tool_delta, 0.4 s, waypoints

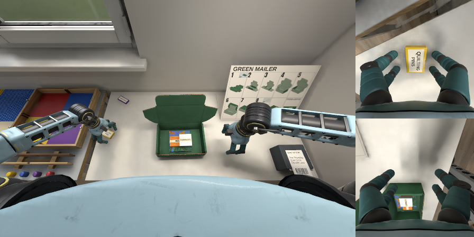R 230 557 181, 0 100 0, 3 0 -100, 78, tips 19 -47 131, 19 47 131, -19 47 131, -19 -47 131. L -383 678 263, 0 100 0, 40 0 92, 66, tips 19 41 131, 19 -41 131, -19 -41 131, -19 41 131. Base. Head 0 62. Camera 1472, 0 88 47, 100 0 0

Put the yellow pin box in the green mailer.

R501500500500500500501t500500500i500501500m500500500r500500500 L501499501500500500493t500494500i500506500m500506500r500494500 B500500500
